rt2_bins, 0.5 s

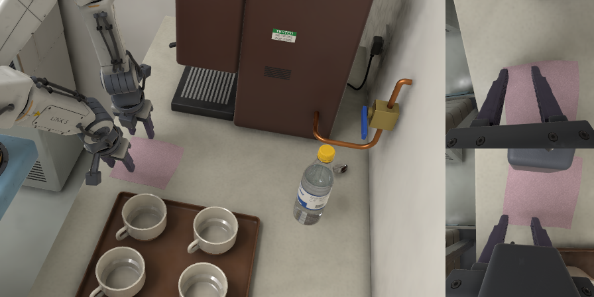R 477 377 46, 2 37 -93, 100 -6 -1, 36. L 488 495 37, 2 31 -95, 100 -6 0, 36. Camera 787 -284 893, -8 67 -74, 98 19 6

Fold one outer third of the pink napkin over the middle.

0 128 129 125 128 128 127 141 128 128 126 128 128 127 139
